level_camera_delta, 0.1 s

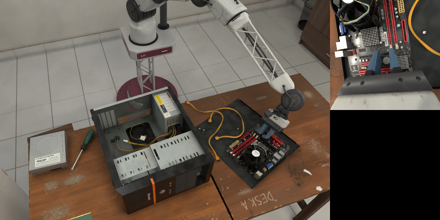R 445 1000 703, -50 77 -40, -63 0 78, 22. Camera 1034, 0 76 64, 100 0 0

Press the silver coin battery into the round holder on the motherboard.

R500501500500500500478
